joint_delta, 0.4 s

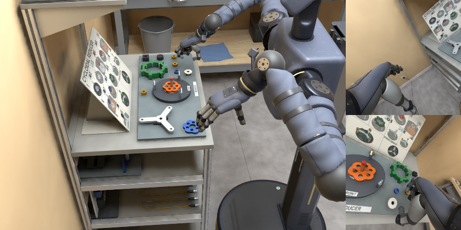R joints 64 101 -80 135 47 -57 68, 390 -417 92, 0 -1 -100, 95 -32 0, 26, tips 15 18 107, 16 76 108, 6 44 74, -10 40 66, -21 39 59. L joints 112 84 -62 138 99 -99 54, 338 301 336, 0 0 -100, -100 0 0, 96, tips 15 12 123, 21 -106 124, 4 -106 125, -13 -107 122, -28 -104 102. Torso joints 693. Base. Camera 481 1111 1053, -1 -76 -65, -100 3 -2

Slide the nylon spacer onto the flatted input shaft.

R449467432468372557586501t501499500i500500500m500500501r500500501l500500501 L500501500501500500500500 B500500500
